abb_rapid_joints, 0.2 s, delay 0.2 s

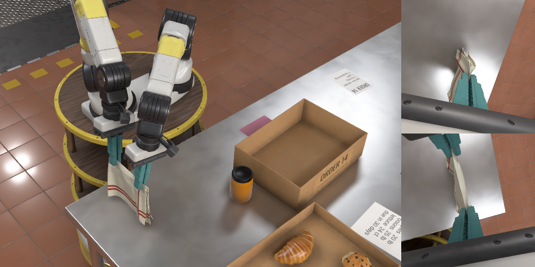R joints 39 -5 18 128 -20 43 -9, 422 -346 155, 14 -18 -97, 0 -98 18, 3. L joints -41 53 8 55 -3 75 47, 543 -345 153, -8 -18 -98, 0 -98 18, 3. Camera 1465 -942 1281, -57 50 -65, 65 76 1
T_ROB_R: MoveAbsJ [38.6,-4.8,18.2,127.8,-20.1,43.4,-8.7], vmax, fine, tool0;
T_ROB_R: g_MoveTo 3.5;
T_ROB_L: MoveAbsJ [-41.2,52.7,8.5,54.8,-2.8,74.7,47.1], vmax, fine, tool0;
T_ROB_L: g_MoveTo 3.3;

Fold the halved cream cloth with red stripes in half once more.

T_ROB_R: MoveAbsJ [38.7,-4.9,18.3,127.2,-22.0,44.0,-7.7], vmax, fine, tool0;
T_ROB_R: g_MoveTo 0.9;
T_ROB_L: MoveAbsJ [-41.3,53.0,8.9,53.8,-2.2,74.4,47.1], vmax, fine, tool0;
T_ROB_L: g_MoveTo 1.5;
